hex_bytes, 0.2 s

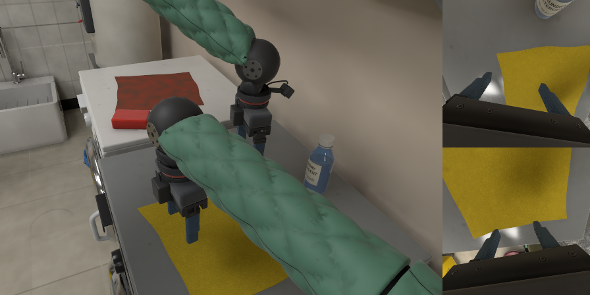R -58 473 428, 0 100 0, 51 0 -86, 70. L 76 444 623, 0 100 0, 24 0 -97, 100. Camera 560, 2 58 82, 100 -3 0

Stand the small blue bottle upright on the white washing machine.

7977D99078087F97EA5D199E9388108047F77C8182
